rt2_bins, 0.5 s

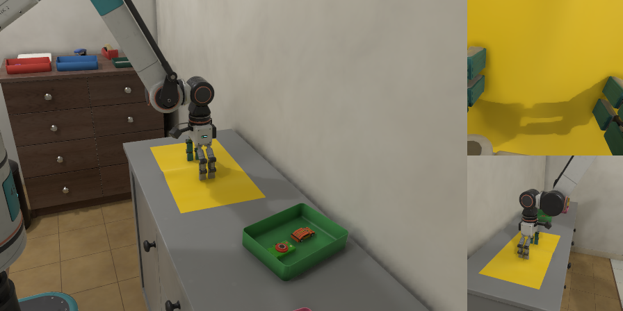R 661 -28 3, 1 0 -100, 3 100 0, 120. Camera 314 -1028 580, 37 81 -45, 92 -40 4

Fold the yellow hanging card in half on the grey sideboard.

0 128 128 124 128 128 128 1
